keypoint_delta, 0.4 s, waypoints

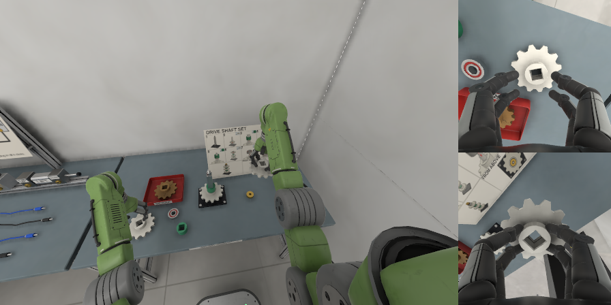R 155 518 479, 1 100 0, 86 -1 -51, 33, tips 19 -24 145, 18 25 146, -18 24 146, -18 -24 145. L -418 681 303, 0 100 0, -93 0 -37, 52, tips 18 34 147, 18 -34 146, -18 -34 146, -18 34 146. Base. Camera 762, 0 68 73, 100 0 0

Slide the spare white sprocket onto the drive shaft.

R500500501512499492487499506t499528487i503460479m503462482r503537482 L497546499496499498504499502i500500500m500499501r500501501 B500500500
